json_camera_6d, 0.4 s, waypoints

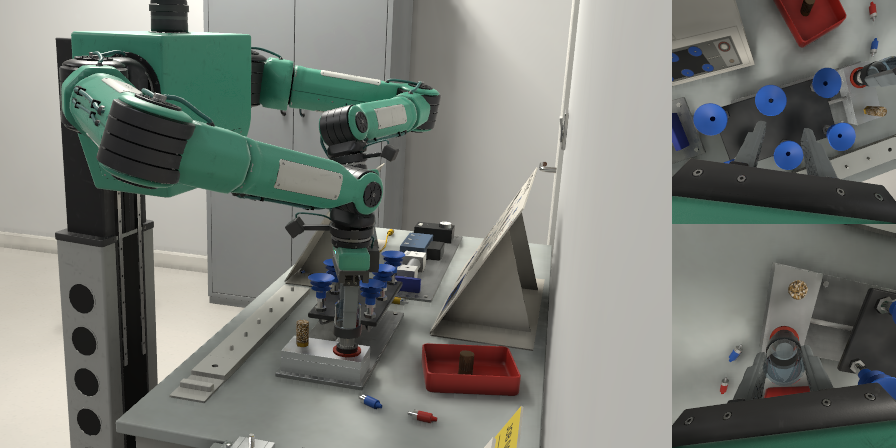R 19 148 1245, -4 97 26, -10 -26 96, 42. L 47 23 1428, 16 99 1, -69 12 -72, 44. Base. Camera 575, 3 -97 -26
{"right": {"position": [0.019, 0.148, 1.245], "rotation": [-0.995, -0.013, -0.103, -0.096, -0.262, 0.960], "gripper": 0.042}, "left": {"position": [0.047, 0.023, 1.428], "rotation": [0.710, -0.107, -0.696, -0.686, 0.119, -0.718], "gripper": 0.044}, "base": [0.000, 0.000, 0.000]}

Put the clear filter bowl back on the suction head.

{"right": {"position": [0.018, 0.165, 1.249], "rotation": [-0.995, -0.009, -0.103, -0.097, -0.262, 0.960], "gripper": 0.032}, "left": {"position": [0.047, 0.023, 1.428], "rotation": [0.710, -0.106, -0.696, -0.686, 0.123, -0.717], "gripper": 0.044}, "base": [0.000, 0.000, 0.000]}
